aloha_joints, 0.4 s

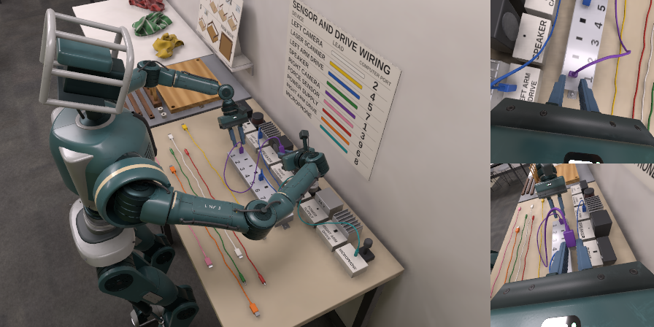R joints 69 28 -73 58 129 -65 -78, 588 -55 187, -1 86 -50, 100 1 -1, 16. L joints 70 43 -88 73 111 -61 -72, 533 188 74, 0 -53 -85, -100 1 0, 25. Torso joints 438. Base. Camera -12 -936 1167, 33 64 -70, 89 -46 0
[1.227, 0.757, -1.538, 1.271, 1.931, -1.069, -1.257, 0.23, 1.210, 0.487, -1.275, 1.006, 2.258, -1.131, -1.370, 0.15, 0.438, 0.000, 0.000, 0.000]

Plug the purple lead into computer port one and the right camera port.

[1.385, 0.875, -1.535, 1.436, 1.979, -1.127, -1.003, 0.23, 1.186, 0.542, -1.291, 1.204, 2.216, -1.024, -1.264, 0.00, 0.435, 0.000, 0.000, 0.000]
